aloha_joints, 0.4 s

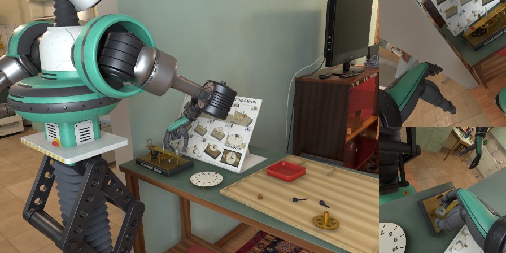R joints 60 21 -80 75 98 -70 -77, 406 23 918, 1 -2 -100, -52 85 -2, 35, tips 15 22 124, 24 72 126, 6 72 125, -10 39 64, -22 40 57. L joints -57 20 37 138 45 -54 -8, 229 381 941, 0 0 -100, -100 0 0, 96, tips 15 12 123, 21 -106 124, 4 -106 125, -13 -107 122, -28 -104 102. Torso joints 396. Base. Camera -470 -890 1390, 69 66 -29, 68 -73 -5
[-0.989, 0.353, 0.643, 2.417, 0.792, -0.936, -0.140, 1.00, 0.015, 0.012, 0.123, 0.021, -0.106, 0.124, 0.004, -0.106, 0.125, -0.013, -0.107, 0.122, -0.028, -0.104, 0.102, 1.041, 0.364, -1.392, 1.304, 1.707, -1.224, -1.347, 0.36, 0.015, 0.022, 0.124, 0.024, 0.072, 0.126, 0.006, 0.072, 0.125, -0.010, 0.039, 0.064, -0.022, 0.040, 0.057, 0.396, 0.000, 0.000, 0.000]

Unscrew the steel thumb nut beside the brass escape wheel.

[-0.990, 0.353, 0.643, 2.417, 0.792, -0.935, -0.140, 1.00, 0.015, 0.012, 0.123, 0.021, -0.106, 0.124, 0.004, -0.106, 0.125, -0.013, -0.107, 0.122, -0.028, -0.104, 0.102, 0.854, 0.573, -1.307, 1.717, 1.112, -0.875, -0.270, 0.37, 0.015, 0.021, 0.124, 0.024, 0.072, 0.126, 0.006, 0.072, 0.125, -0.010, 0.039, 0.066, -0.022, 0.040, 0.059, 0.397, 0.000, 0.000, 0.000]
